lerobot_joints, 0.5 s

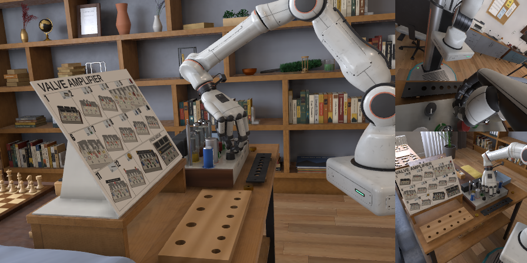R joints 31 29 91 -28 114 168, 452 -225 867, -6 -10 -99, -55 83 -5, 16, tips 21 47 176, 34 85 177, 8 83 177, -14 61 79, -31 60 72. Torso joints 422. Base. Camera 700 1028 1178, -10 -98 -20, -99 12 -6
{"j1.pos": 31.0, "j2.pos": 29.0, "j3.pos": 91.1, "j4.pos": -28.1, "j5.pos": 114.2, "j6.pos": 167.7, "grip.pos": 11, "thumb_x.pos": 21.2, "thumb_y.pos": 47.1, "thumb_z.pos": 176.0, "index_x.pos": 33.8, "index_y.pos": 84.8, "index_z.pos": 177.5, "middle_x.pos": 8.4, "middle_y.pos": 83.1, "middle_z.pos": 177.0, "ring_x.pos": -14.3, "ring_y.pos": 61.2, "ring_z.pos": 79.1, "little_x.pos": -31.1, "little_y.pos": 59.8, "little_z.pos": 72.2, "t1.pos": 422.0, "forward.pos": 0.0, "left.pos": 0.0, "turn_left.pos": 0.0}

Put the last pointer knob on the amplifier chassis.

{"j1.pos": 31.1, "j2.pos": 30.1, "j3.pos": 91.5, "j4.pos": -26.8, "j5.pos": 111.9, "j6.pos": 168.6, "grip.pos": 0, "thumb_x.pos": 24.5, "thumb_y.pos": 74.8, "thumb_z.pos": 166.1, "index_x.pos": 30.9, "index_y.pos": 71.6, "index_z.pos": 173.3, "middle_x.pos": 8.0, "middle_y.pos": 71.3, "middle_z.pos": 171.3, "ring_x.pos": -14.6, "ring_y.pos": 61.7, "ring_z.pos": 78.5, "little_x.pos": -30.5, "little_y.pos": 59.7, "little_z.pos": 72.3, "t1.pos": 421.1, "forward.pos": 0.0, "left.pos": 0.0, "turn_left.pos": 0.0}
